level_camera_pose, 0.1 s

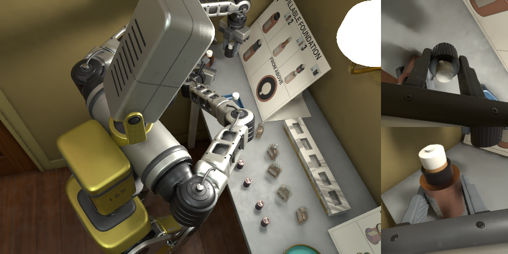R 122 905 916, 38 26 89, 92 0 -40, 44. L 203 850 933, 0 100 0, 73 0 -68, 38. Base. Camera 943, 5 83 55, 100 -5 0
R530726479538526589592500460044 L551712483500600500573500432038 B500500500

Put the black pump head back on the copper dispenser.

R530726479538526589592500460035 L549704483500600500580500440028
